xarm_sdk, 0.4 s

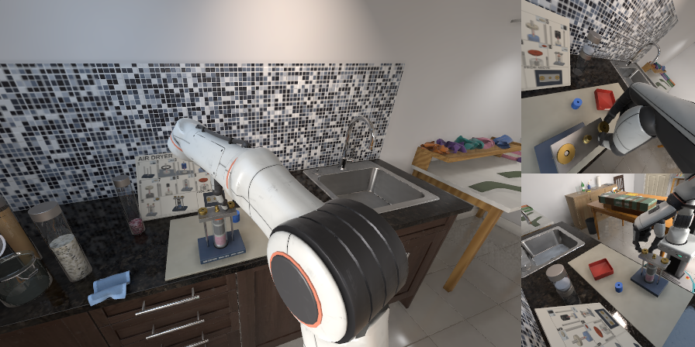R 639 96 197, -1 0 -100, 63 -78 -1, 10, tips 21 43 176, 22 88 178, 9 61 101, -14 57 89, -30 56 80. Camera 30 136 618, 86 -20 -46, -23 -97 0
arm.set_servo_cartesian([638.6, 96.1, 197.3, -179.6, 0.3, 39.1])
arm.set_gripper_position(63)
arm.move_thumb(21.1, 42.9, 176.3)
arm.move_index(22.2, 87.5, 178.1)
arm.move_middle(9.2, 61.2, 100.9)
arm.move_ring(-13.8, 57.3, 89.4)
arm.move_little(-29.6, 56.0, 80.5)

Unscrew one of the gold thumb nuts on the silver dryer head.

arm.set_servo_cartesian([640.0, 95.9, 198.1, -179.6, 0.1, 59.7])
arm.set_gripper_position(0)
arm.move_thumb(23.0, 60.6, 171.2)
arm.move_index(24.7, 70.8, 172.5)
arm.move_middle(9.3, 61.7, 93.7)
arm.move_ring(-13.7, 58.4, 82.7)
arm.move_little(-29.4, 57.7, 75.1)
